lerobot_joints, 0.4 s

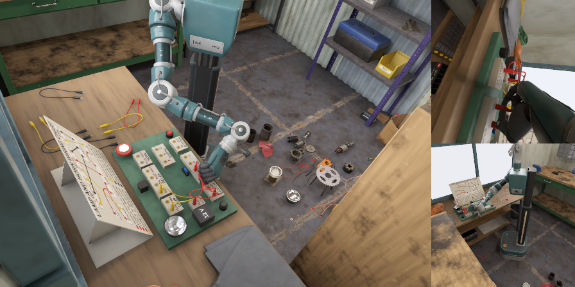R joints 49 -10 -86 71 -8 -109 42, 513 110 834, 16 -75 -64, 98 21 0, 0, tips 18 36 105, 19 57 109, 6 45 62, -11 43 56, -22 42 51. Torso joints 720. Base. Camera 1211 182 1791, -67 -3 -74, -19 97 14
{"j1.pos": 48.9, "j2.pos": -9.9, "j3.pos": -86.1, "j4.pos": 70.8, "j5.pos": -8.0, "j6.pos": -108.6, "j7.pos": 42.4, "grip.pos": 0, "thumb_x.pos": 18.0, "thumb_y.pos": 36.0, "thumb_z.pos": 105.3, "index_x.pos": 19.1, "index_y.pos": 56.9, "index_z.pos": 108.5, "middle_x.pos": 6.3, "middle_y.pos": 45.2, "middle_z.pos": 62.4, "ring_x.pos": -10.6, "ring_y.pos": 42.6, "ring_z.pos": 56.0, "little_x.pos": -21.8, "little_y.pos": 41.8, "little_z.pos": 51.1, "t1.pos": 720.2, "forward.pos": 0.0, "left.pos": 0.0, "turn_left.pos": 0.0}

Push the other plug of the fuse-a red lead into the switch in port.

{"j1.pos": 49.2, "j2.pos": -9.7, "j3.pos": -85.8, "j4.pos": 71.4, "j5.pos": -8.0, "j6.pos": -108.9, "j7.pos": 42.2, "grip.pos": 0, "thumb_x.pos": 18.9, "thumb_y.pos": 45.4, "thumb_z.pos": 100.6, "index_x.pos": 20.6, "index_y.pos": 46.6, "index_z.pos": 101.5, "middle_x.pos": 6.3, "middle_y.pos": 44.7, "middle_z.pos": 65.4, "ring_x.pos": -10.6, "ring_y.pos": 42.6, "ring_z.pos": 57.9, "little_x.pos": -21.1, "little_y.pos": 41.3, "little_z.pos": 52.6, "t1.pos": 720.5, "forward.pos": 0.0, "left.pos": 0.0, "turn_left.pos": 0.0}
